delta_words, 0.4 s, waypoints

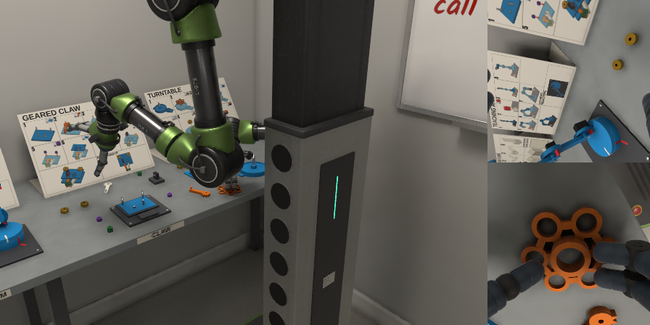R -57 676 1370, 0 100 0, 15 0 -99, 37, tips 0 -28 130, 12 27 130, -12 27 130. L -465 460 1177, -68 56 47, 46 83 -32, 126, tips 0 75 145, 12 -74 147, -12 -74 147. Base. Camera 692, 0 39 92, 100 1 0

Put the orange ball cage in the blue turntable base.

R down 6 open 1t500500500i500500500m500500500 L right 0 B500500500
